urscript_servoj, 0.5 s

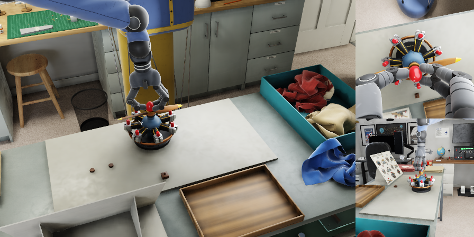R joints 107 45 -113 115 -71 6 84, 693 -222 159, 2 8 -100, 26 96 8, 19, tips 0 -22 158, 15 19 160, -15 19 160. Torso joints 731. Base. Camera 1808 -509 1014, -74 26 -62, 35 94 -1
servoj([1.8672, 0.7821, -1.9757, 2.0155, -1.2329, 0.1122, 1.4747])
rq_move(223)
set_thumb([0.000, -0.022, 0.158])
set_index([0.015, 0.019, 0.160])
set_middle([-0.015, 0.019, 0.160])
set_torso([0.731])
set_base([0.000, 0.000, 0.0000])

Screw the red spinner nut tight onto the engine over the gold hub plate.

servoj([1.8365, 0.7811, -1.9264, 2.0458, -1.2821, 0.0320, 2.4026])
rq_move(248)
set_thumb([0.000, -0.008, 0.150])
set_index([0.015, 0.008, 0.154])
set_middle([-0.015, 0.009, 0.154])
set_base([0.000, 0.000, -0.0003])
